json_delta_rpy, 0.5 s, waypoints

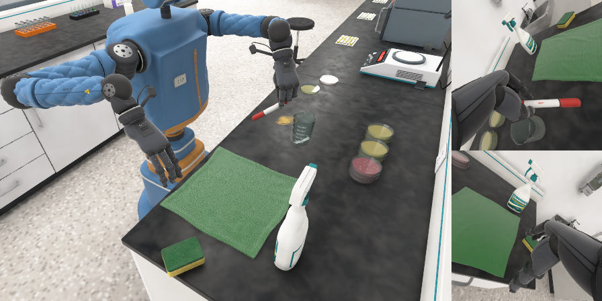R 440 -489 164, 2 0 -100, 97 -23 2, 96, tips 17 -13 122, 29 106 123, 6 107 125, -18 107 121. L 590 -57 181, 2 9 -100, -68 73 5, 4, tips 16 -31 124, 25 -58 125, 6 -44 66, -13 -41 59. Camera 897 -882 693, -42 64 -64, 85 53 -2

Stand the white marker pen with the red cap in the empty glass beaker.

{"right": {"position": {"x": 0.2, "y": -0.2, "z": -0.2}}, "left": {"position": {"x": 51.4, "y": 52.8, "z": 59.0}, "rotation": {"roll": 13.9, "pitch": -30.5, "yaw": 7.8}, "grip": 0.00, "thumb": {"thumb_x": 1.5, "thumb_y": -5.7, "thumb_z": -1.2}, "index": {"index_x": -1.0, "index_y": 6.2, "index_z": -2.3}, "middle": {"middle_x": 0.0, "middle_y": 0.0, "middle_z": 0.3}, "ring": {"ring_x": 0.1, "ring_y": -0.1, "ring_z": 0.0}}}
